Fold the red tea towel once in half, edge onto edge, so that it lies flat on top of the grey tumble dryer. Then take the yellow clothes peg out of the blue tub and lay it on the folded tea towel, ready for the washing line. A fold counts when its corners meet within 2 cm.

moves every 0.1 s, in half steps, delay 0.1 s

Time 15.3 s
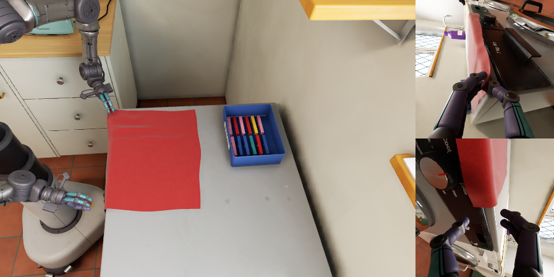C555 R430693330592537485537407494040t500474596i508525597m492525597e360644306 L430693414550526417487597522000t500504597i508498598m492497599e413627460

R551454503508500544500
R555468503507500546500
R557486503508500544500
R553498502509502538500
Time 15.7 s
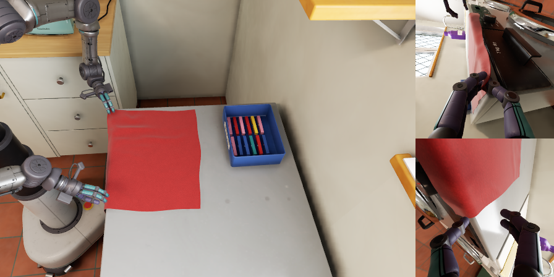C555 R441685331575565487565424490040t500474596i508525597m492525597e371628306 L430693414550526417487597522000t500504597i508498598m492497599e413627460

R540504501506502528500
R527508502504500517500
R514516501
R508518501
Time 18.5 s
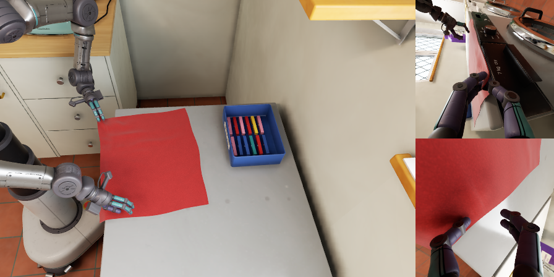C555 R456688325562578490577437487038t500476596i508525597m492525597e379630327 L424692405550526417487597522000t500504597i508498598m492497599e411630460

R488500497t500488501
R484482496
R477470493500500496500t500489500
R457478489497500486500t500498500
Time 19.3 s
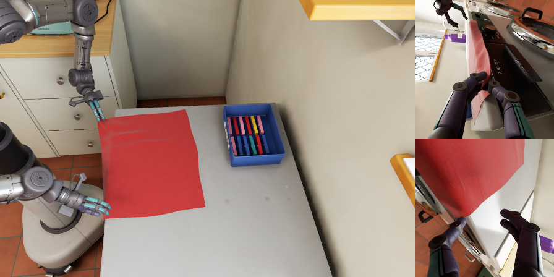C555 R441684321576564487563423490043t500471597i508525597m492525597e371623305 L424692404549526417487597522000t500504597i508498598m492497599e411630460

R444546501491500451500
R459558505491500453500
R469552507491500462500
R480536507495498474500
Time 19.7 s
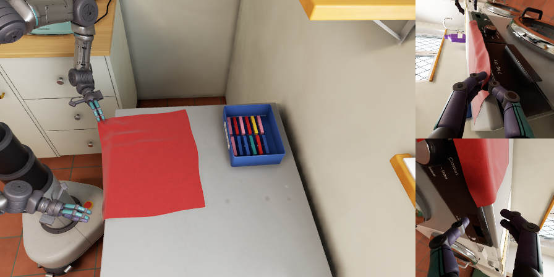C555 R430694321592535484534406494040t500474596i508525597m492525597e357642301 L424692404550526417487597522000t500504597i508498598m492497599e411630460

R491516505497498486500
R497504501
R500500500
hold
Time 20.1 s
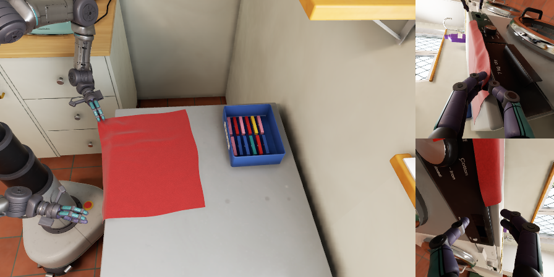C555 R428697322595526484525403496040t500474596i508525597m492525597e354648305 L424692404549526417487597522000t500504597i508498598m492497599e411630460

R506500500t500499500i500501500m500501500
R523498503
R539498505
R545498505499500502500
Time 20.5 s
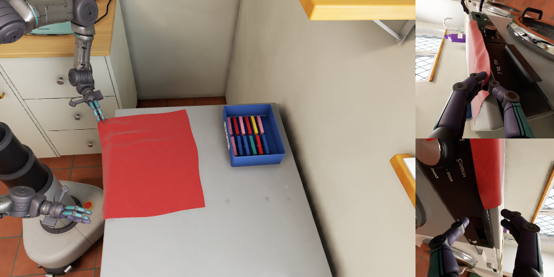C555 R431697322595526484525403496041t500473596i508526597m492526597e355648306 L424692404550526417487597522000t500504597i508498598m492497599e411630460

R542498502
R537500500
R528498500t500502500i500498500m500498500
R514496501t500505500i500495500m500495500
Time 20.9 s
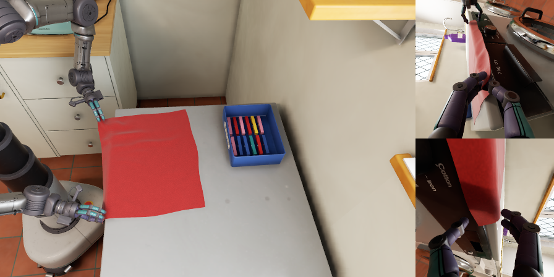C555 R440697323595526484526404496041t500473596i508526597m492526597e361648312 L424692404550526417487597522000t500504597i508498598m492497599e411630460

R503494499
R498492499t500505500i500495500m500495500
R498490499t500505500i500495500m500495500
R498490499t500505500i500495500m500495500
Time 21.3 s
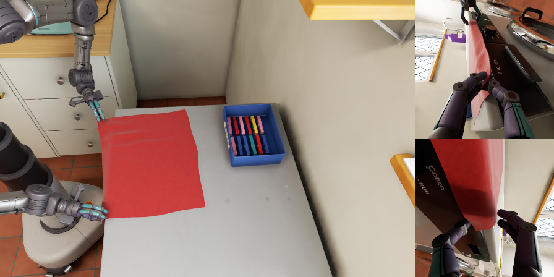C555 R441696323595526484526404496031t500479596i508521597m492521597e362647313 L424692404549526417487597522000t500504597i508498598m492497599e411630460

R496492500t500505500i500495500m500495500
R493492501t500505500i500495500m500495500
R491492501t500505500i500495500m500495500
R492492499t500505500i500495500m500495500
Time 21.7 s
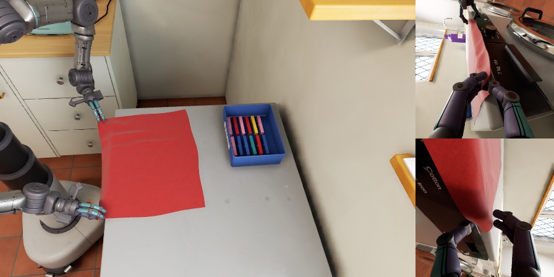C555 R440694323595526484526404496019t500485596i508515597m492515597e362646311 L424692404549526417487597522000t500504597i508498598m492497599e411630460

R492492499t500505500i500495500m500495500e487500488
R489492500t500505500i500495500m500495500
R489492500t500505500i500494500m500494500
R494496500t500505500i500494500m500494500
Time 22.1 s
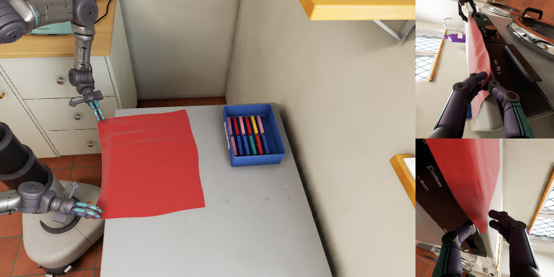C555 R437692323595526484526404496008t500490596i508510597m492510597e360646308 L424692404549526417487597522000t500504597i508498598m492497599e411630460

Rt500505500i500494500m500494500
R498504499t500505500i500494500m500494500
Rt500505500i500494500m500494500
R499502502t500505500i500494499m500493499
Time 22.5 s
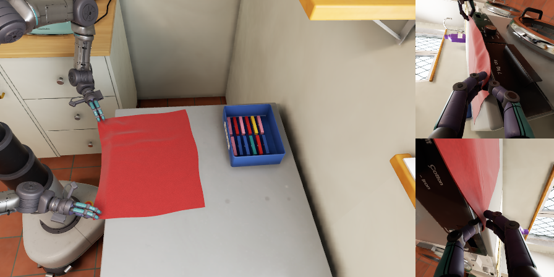C555 R437693323595526484526404496000t500495597i508504598m492504598e359646307 L424692404549526417487597522000t500504597i508498598m492497599e411630460

R496496500502500501500t500507499i500494499 L498494499499502504500
R487480499502500505500t500505497i500494497m500494497 L496480500489502517500
R478460500502500512500t500512493i500489494m500488494 L493466501478502532500
R470446501502500516500t500518489i500484491m500483491 L490452503469502546500
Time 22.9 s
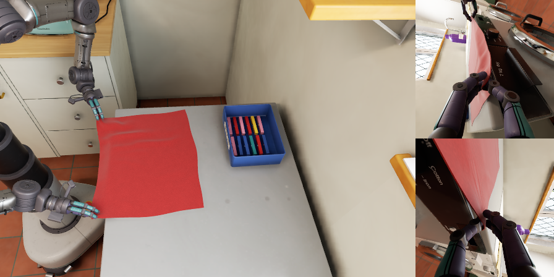C555 R435690323594529484529404495000t500495598i508503598m492503599e358644305 L423689405546525415478596517000t500504597i508498598m492498599e413628460

R465438501503500519500t500520488i500483491m500482490 L490442504467502556500
R470438501503498519500 L491442505472504560500
R478442502502498516500 L493444506477504564500
R483442504502500516500e498452478 L495444507479504565500
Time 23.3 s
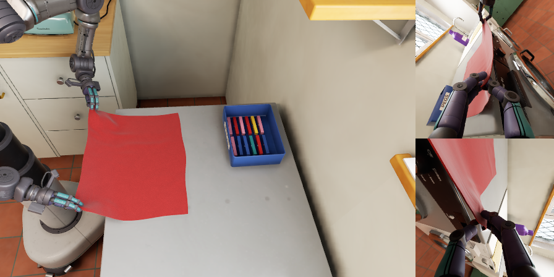C555 R428677323590542486541409493000t500497597i508500597m492502598e356633295 L421677405535522409441581498000t500504597i508498598m492498598e419617458

R485442505504502517500 L496446505479504565500
R485442505504500517500 L496446505480504565500
R485442505502500516500 L495446507480504565500e519448473
R486442503502500516500 L495448507479502563500
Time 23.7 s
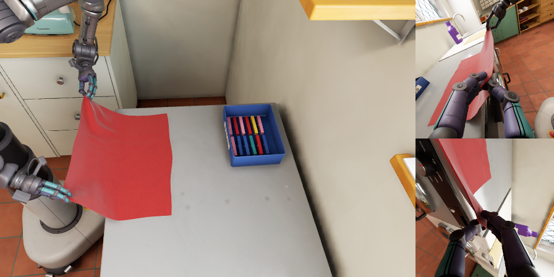C555 R425665324584553486552415492000t500497597i508500598m492502598e356622291 L420666407521521405410543490000t500504597i508498598m492498598e426605452

R488448504502500516500 L496452505481502559500
R490460503502500512500 L497462503486502546500
R492472503503500508500 L497474503490502530500
R496486500 L497488501494502515500
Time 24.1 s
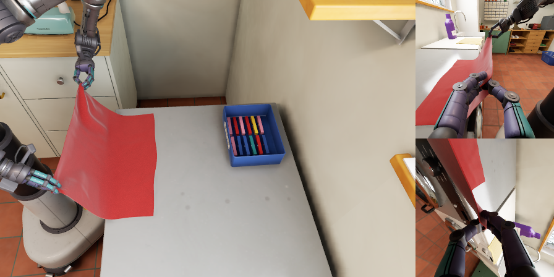C555 R422655324578561487560421491000t500497597i508500598m492502598e356610289 L419656407512515402401505488000t500504597i508498598m492499598e429597447

hold
R500500500 L500500500
hold
hold
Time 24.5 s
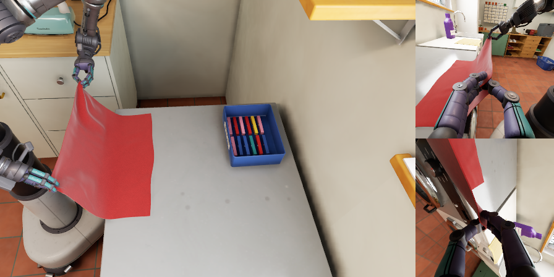C555 R422654325578562488561422490000t500497597i508500598m492502598e356608289 L419655408511514402401500489000t500504597i508498598m492499598e430596446

hold
R503502499 L503502499501500503500
R515514495 L517512496501498509500
R532528491498502499500 L533524494501498518500
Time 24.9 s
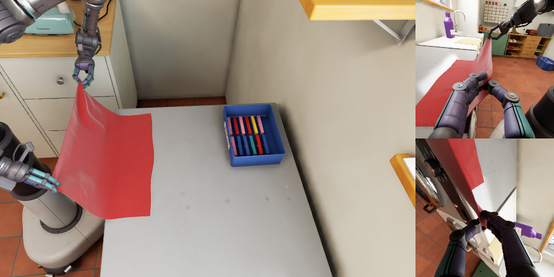C555 R423655324578562488561421490000t500497597i508500598m492502598e356608289 L419656407511515402401499489000t500504597i508498598m492499598e430596446

R547540491498504499500e525536519 L548534493502496527500
R558548491 L558542495506496533500
R558548495500502500500 L559542498508494540500
R556542501500502500500 L554540500510492545500
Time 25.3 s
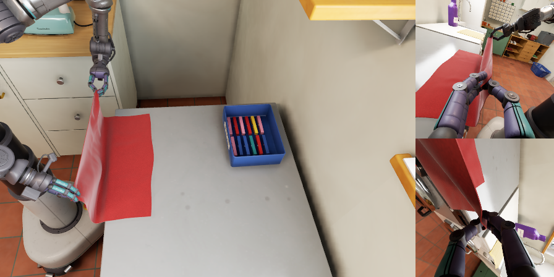C555 R433664323577562486561421489000t500497597i508500598m492502598e361615293 L430664406510519402403479486000t500504597i508498598m492499598e430600447

R552538504500502500500 L551538503511492543500
R551536503500502500500 L546534503510492540500e497520507
R540528503 L535528503509494532500e493520512
R527520502 L525520503506496522500e498516506
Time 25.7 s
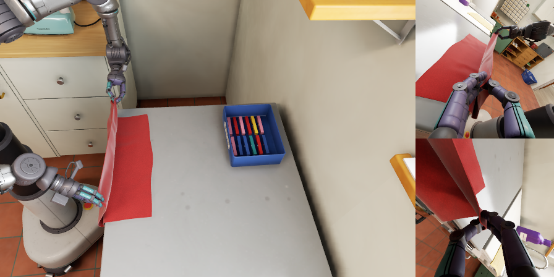C555 R445672323577562484561421488000t500497597i508500598m492502598e369621302 L441672407508529405415451479000t500504597i508498598m492499598e430604448

R513510501 L513510501504498512500e499508502
R504502500 L504502500
hold
hold
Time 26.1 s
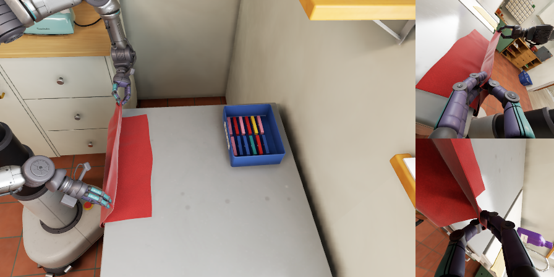C555 R447674324577562484561421488000t500497597i508500598m492502598e371623305 L443674407507531405420445476000t500504597i508498598m492499598e429606449

hold
hold
hold
hold
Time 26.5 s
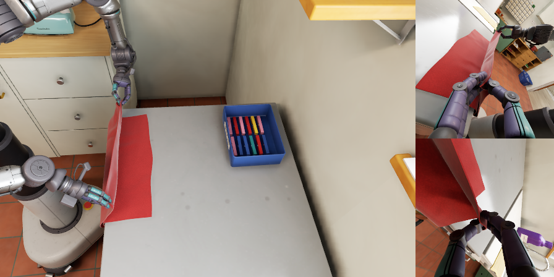C555 R447674324577562484561421488000t500497597i508500598m492502598e371623305 L443674407507531405420445476000t500504597i508498598m492499598e429606449

Re499504497 Le505498493
Re498508495 L498498499e508498486
R500498500e499508493 Le509498484
Re500506494 Le509498482
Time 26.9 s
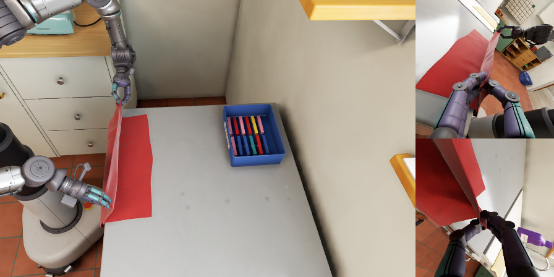C555 R447674324577562484561421488000t500497597i508500598m492502598e371624305 L443674407507531405420445476000t500504597i508498598m492499598e430606448

Re499508493 Le507498481
Re499510493 Le506500481
R498498499e499510493 Le504500480
Re499510493 Le502502479
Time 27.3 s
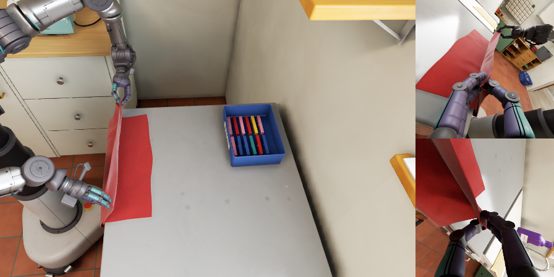C555 R447674324577562484561421488000t500497597i508500598m492502598e371626303 L443674407507531405420446476000t500504597i508498598m492499598e431606444

Re498512495 L500498500e500502478
Re498512495 Le497504480
Re497512497 Le496504479
Re497514497 Le493506480
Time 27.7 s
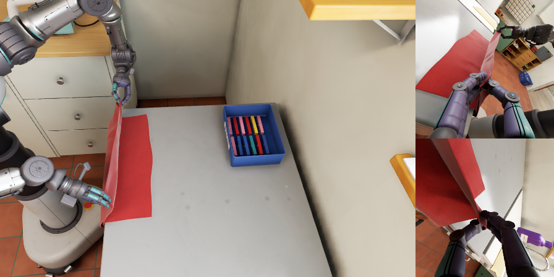C555 R447674324577562484561421488000t500497597i508500598m492502598e370628302 L443674407507531405420446476000t500504597i508498598m492499598e432606440

Re497516497 Le493506480
Re496514499 Le492508482
Re496514499 Le490508483
Re498514499 L500500500e490508487
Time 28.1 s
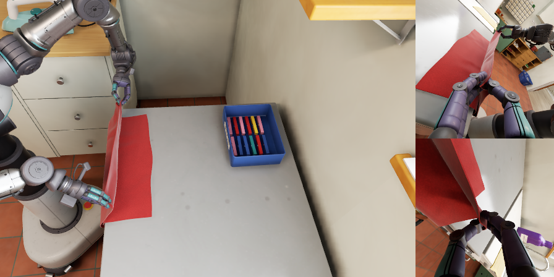C555 R447674324577562484561421488000t500497597i508500598m492502598e370631301 L443674407507531405420446476000t500504597i508498598m492499598e430607435

R500500500e498510499 Le491508490
Re499508502 Le494506493
Re500506500 Le496506494
hold
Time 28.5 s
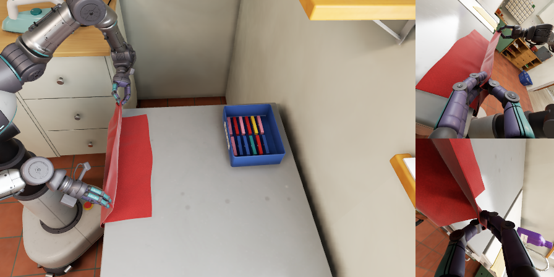C555 R447674324577562484561421488000t500497597i508500598m492502598e369634301 L443674407507531405420446476000t500504597i508498598m492499598e428608433

hold
hold
L499502502
hold
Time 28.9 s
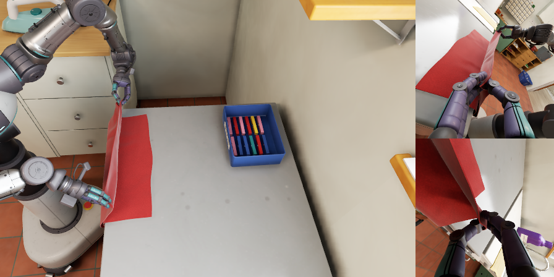C555 R447674324577562484561421488000t500497597i508500598m492502598e369634301 L443674407507531405420445476000t500504597i508498598m492499598e428608432

hold
R502502501 L500500500
R511506500 L509506499502496505500
R523512501501500498500 L520514499504490510500
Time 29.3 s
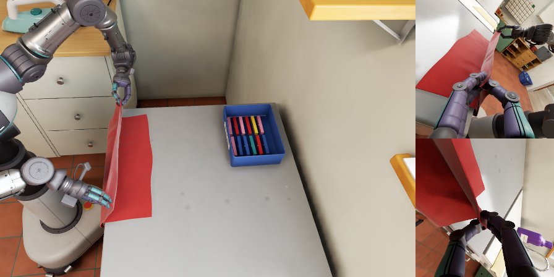C555 R448674324577562484561421488000t500497597i508500598m492502598e369634301 L444674407507532405420445476000t500504597i508498598m492499598e428609432

R535520503499498497500 L528520500507486516500
R542526504499498497500 L532526502508482518500
R540530503501498498500 L532530502507480520500
R536532501501498498500 L528530500509480521500
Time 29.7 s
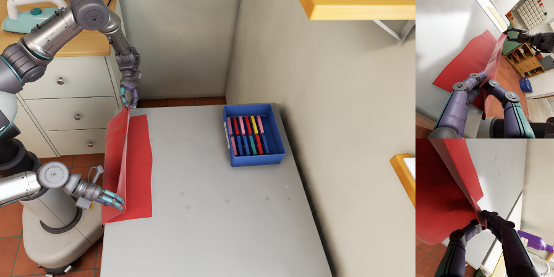C555 R456679324578560485559420489000t500497597i508500598m492502598e373638306 L450679408513537408430437465000t500504597i508498598m492499598e430611431

R532532502499498497500 L524530499510482519500
R527532502500498496500 L522530500509484516500
R523526503 L516524502506486513500
R514518501 L511516500504490510500
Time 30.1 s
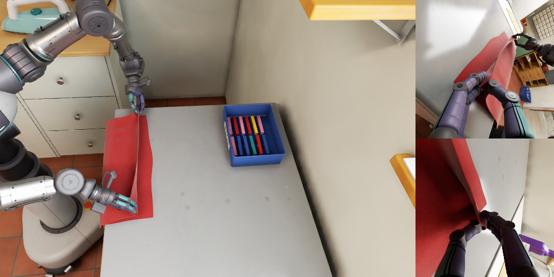C555 R462686325580559486558419490000t500497597i508500598m492502598e377644312 L455686408519545413445431453000t500504597i508498598m492499598e433615430

R506510500500498500500 L504508500
hold
L500500500
R500498500
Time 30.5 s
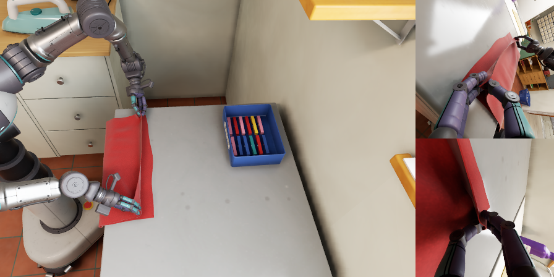C555 R464688325580559487558419490000t500497597i508500598m492502598e379646315 L456687408520547414449430450000t500504597i508498598m492499598e433616430

hold
hold
hold
hold
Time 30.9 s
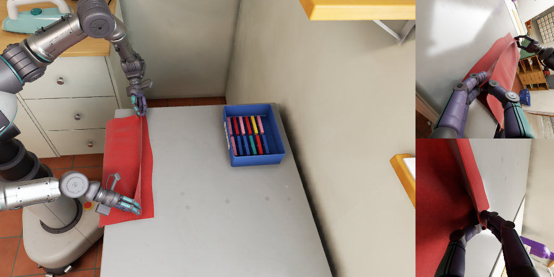C555 R464688325580559487558419490000t500497597i508500598m492502598e379646315 L456688408520547414449430450000t500504597i508498598m492499598e433616430

hold
hold
hold
hold
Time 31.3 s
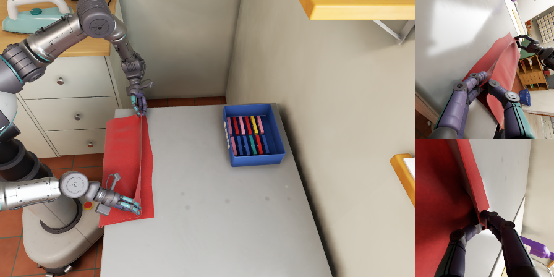C555 R464688325580559487558419490000t500497597i508500598m492502598e379646315 L456688408520547414449430450000t500504597i508498598m492499598e433616430

hold
hold
hold
hold
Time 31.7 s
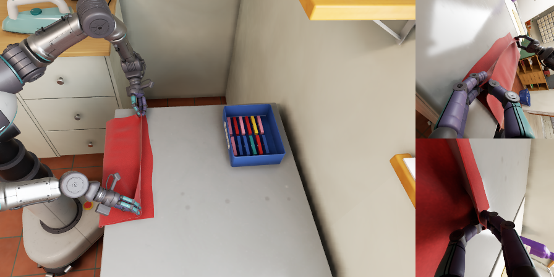C555 R464688325580559487558419490000t500497597i508500598m492502598e379646315 L456688408520547414449430450000t500504597i508498598m492499598e433616430

hold
hold
hold
R504498500
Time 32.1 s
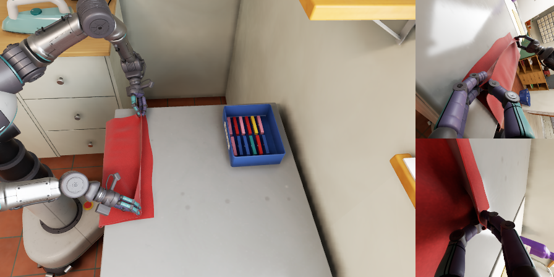C555 R464688325580559487558419490000t500497597i508500598m492502598e379646315 L456688408520547414449430450000t500504597i508498598m492499598e433616430

R510498497t500518489i500485491 Lt500481488i500516491
Rt500512493i500491495m500489494 Lt500487492i500510494m500509494
Rt500500498i500503498m500501498 Lt500499497i500499498m500498498
Rt500492499i500510499m500509498 Lt500508499i500491499m500490499
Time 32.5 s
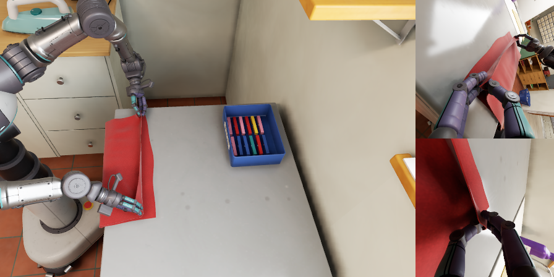C555 R465688325580559487558419490000t500497596i508500597m492502598e379647316 L456688408520547414449430450000t500504597i508497598m492499598e433616430

Rt500490500i500512500m500510499 Lt500510499i500490499m500489499
Rt500490500i500511500m500510499 Lt500510500i500490499m500490499
Rt500495500i500506500m500505500 Lt500505500i500495500m500495500
Rt500499500i500502500m500501500 Lt500501500i500499500
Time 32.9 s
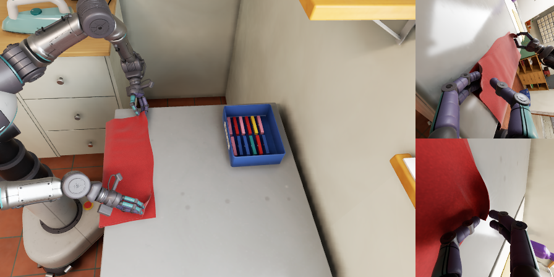C555 R465687325580559487558419490013t500487596i508512597m492512596e379647316 L456688408520547414449430450014t500513596i508488596m492488597e433616430

R502500501 L499500502t500502500i500498500m500497500
R509500499i500499500 L499498513t500504500i500496500m500495500
R515500500 L497496523m500496500
R520500499 L495498528
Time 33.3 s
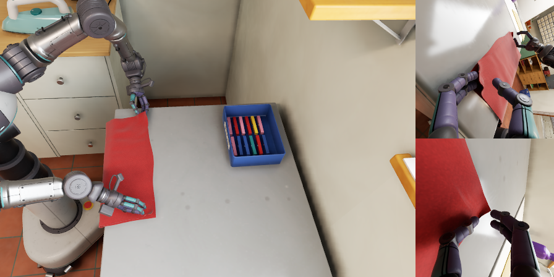C555 R466688324580559487558419490014t500487596i508512597m492512596e380647318 L456687410520547414449430450020t500516596i508485596m492485597e433616430

R522500500 L497498529
R519498501 L498496527
R515494500 L497494523t500502500i500498500m500498500
R501476498 L502478505503498497500t500505500i500494500m500494500e489478496
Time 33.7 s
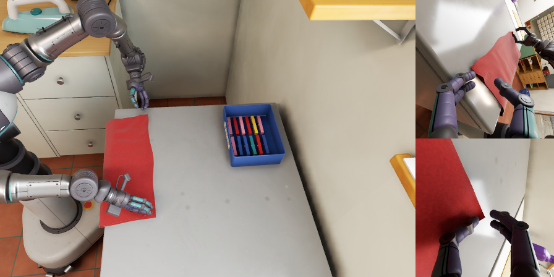C555 R471687324580559487558419490013t500487596i508512597m492512596e382650326 L455687415520547414449430450024t500518596i508483596m492483597e433617432

R484458498t500498500i500502500m500503500 L509458484509496493500t500508500i500491500m500491500
R464446492t500494500i500506500m500506500 L513450458515494489500t500511500i500489500m500489500
R451444489t500491500i500509500m500509500 L515456435521492485500t500512500i500489500m500489500
R438458484t500489500i500511500m500511500 L515476413525488480500t500512500i500488500m500488500
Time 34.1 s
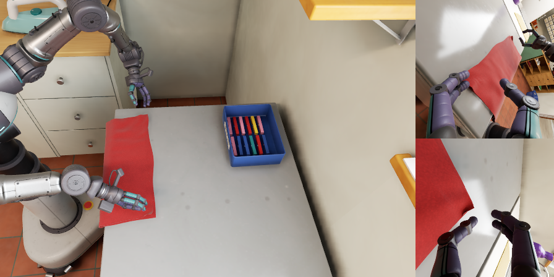C555 R466678323580559487558419490020t500484596i508515597m492515596e380643318 L458679410526552419447438443042t500527596i508474597m492474597e430609427

R430472481t500489500i500512500m500512500 L511498397528488479500t500512500i500488500m500488500
R427478477t500488500i500512500m500512500 L508510389530488480500t500511500i500488500m500488500
R425482477500500500500t500488500i500512500m500512500e443480438 L503514391530488478500t500511500i500488500m500488500
R419482476500502500500t500488500i500512500m500512500 L495516405531486476500t500510500i500490500m500490500
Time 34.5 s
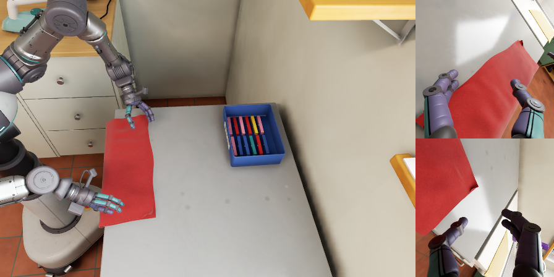C555 R451672318580559486558419490047t500470596i508528597m492528597e370632303 L461678388542563435444461427071t500541596i508459597m492459597e425600409

R415480475500504500500t500488500i500512500m500512500 L486520421534484475500
R415480475501504498500t500489500i500512500m500512500 L480522438536484474500i500497500
R421482477499504497500t500489500i500512500m500512500 L475520449534486475500m500499500
R438486482498504499500 L479516461525488480500e438528417
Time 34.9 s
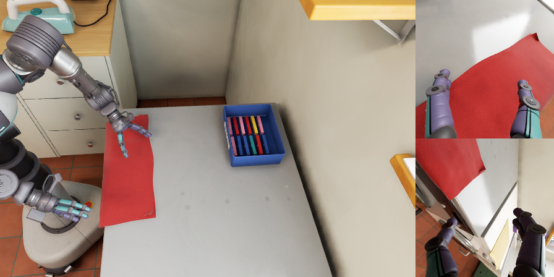C555 R434668312580557484556418488076t500456596i508543597m492543597e356628291 L458683372559568457448492415083t500550596i508451597m492451597e416602382

R457490489500504500500 L486510475517492485500e458518455
R478494496 L494506487507494492500e478510478
L500500496503498497500
hold
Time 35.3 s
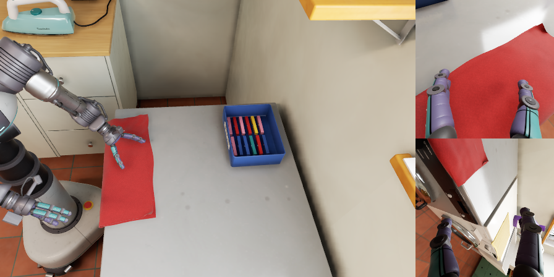C555 R426666310580557482556418487083t500450596i508550597m492550597e347627287 L455685367567567468453506412083t500550596i508450597m492450597e406606370

hold
hold
hold
R520506510498498495500
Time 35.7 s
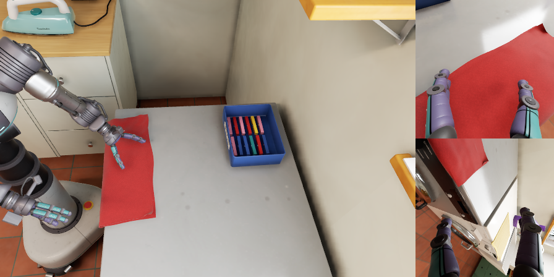C555 R426666310580557482556418487083t500450596i508550597m492550597e347626287 L455685367567567468452506412083t500550596i508450597m492450597e406606369

R544512520497498490500e539526511
R568516529497498486500
R585522536495496481500
R594526540494496476500
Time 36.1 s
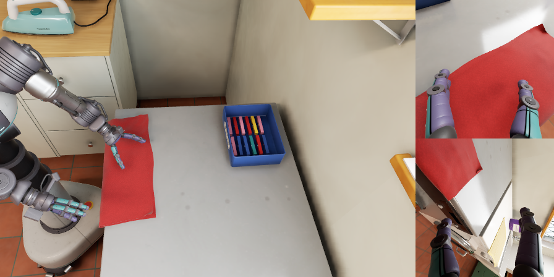C555 R437669315585550483549413490083t500450596i508550597m492550597e355631290 L456685367567567468452506412083t500550596i508450597m492450597e406606370

R596526540496496477500
R590524538496496479500e561558557 Le502500501
R582524533495496481500
R570524519496498488500
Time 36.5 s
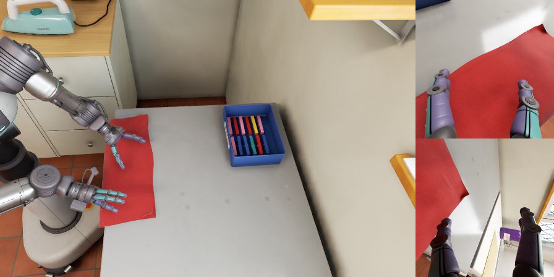C555 R457674324592535484534406494083t500450596i508550597m492550597e370642301 L456685368567567468452506412083t500550596i508450597m492450597e406606370

R559522508
R548518500
R539514494
R532508491
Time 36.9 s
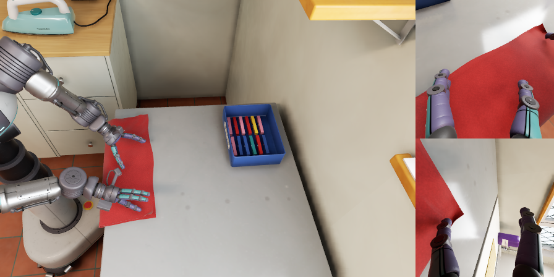C555 R469679325594531484531405495083t500450596i508550597m492550597e378649314 L456685368567567468452506412083t500550596i508450597m492450597e406606370

R527502491
R523500490
R521500491
R513502494
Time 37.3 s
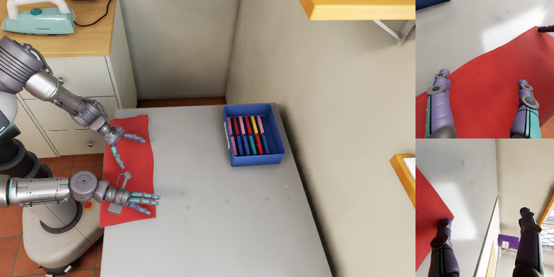C555 R475680324594531484531405495083t500450596i508550597m492550597e381651323 L456685368567567468452506412083t500550596i508450597m492450597e406606370

R508504497501500498500
hold
R500500500t500498499
R494482498
